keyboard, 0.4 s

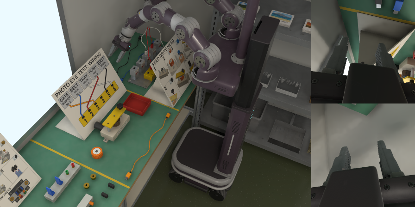R -71 1288 1952, -24 79 57, -95 -7 -31, 52. L -221 1291 1563, -47 85 -25, 76 24 -60, 52. Base. Camera 1456, 1 73 68, 100 -1 0

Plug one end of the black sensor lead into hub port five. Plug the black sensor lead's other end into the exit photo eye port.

R> a15 f79 w9 k3 l4 L> a7 f78 w7 k10 e11 l4
